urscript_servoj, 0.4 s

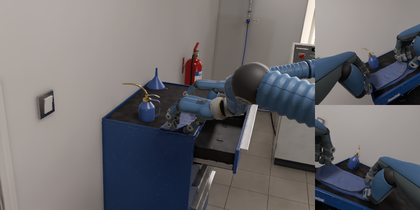R joints 50 79 117 105 31 25 -114, 758 -537 180, 44 13 -89, 90 -8 44, 28, tips 26 49 198, 37 104 200, 7 100 199, -22 98 193. L joints 101 -14 59 80 32 62 -56, 748 -315 192, 42 -24 -88, -89 8 -45, 28, tips 26 -48 198, 37 -102 201, 7 -101 199, -22 -99 194. Torso joints 333. Camera 411 1042 840, 30 -88 -37, -94 -33 4
servoj([0.8748, 1.3843, 2.0367, 1.8342, 0.5328, 0.4448, -1.9923]) # right
rq_move(209) # right
set_thumb([0.026, 0.049, 0.198]) # right
set_index([0.037, 0.104, 0.200]) # right
set_middle([0.007, 0.100, 0.199]) # right
set_ring([-0.022, 0.098, 0.193]) # right
servoj([1.7577, -0.2394, 1.0319, 1.3972, 0.5639, 1.0739, -0.9730]) # left
rq_move(209) # left
set_thumb([0.026, -0.048, 0.198]) # left
set_index([0.037, -0.102, 0.201]) # left
set_middle([0.007, -0.101, 0.199]) # left
set_ring([-0.022, -0.099, 0.194]) # left
set_torso([0.333])

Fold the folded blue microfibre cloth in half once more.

servoj([0.8795, 1.3955, 2.0346, 1.8472, 0.5387, 0.4486, -1.9911]) # right
rq_move(207) # right
set_thumb([0.026, 0.048, 0.198]) # right
set_index([0.037, 0.102, 0.200]) # right
set_middle([0.007, 0.103, 0.199]) # right
set_ring([-0.022, 0.102, 0.193]) # right
servoj([1.7659, -0.2392, 1.0370, 1.4054, 0.5728, 1.0788, -0.9758]) # left
rq_move(207) # left
set_thumb([0.027, -0.047, 0.199]) # left
set_index([0.037, -0.102, 0.200]) # left
set_middle([0.007, -0.102, 0.199]) # left
set_ring([-0.022, -0.103, 0.194]) # left
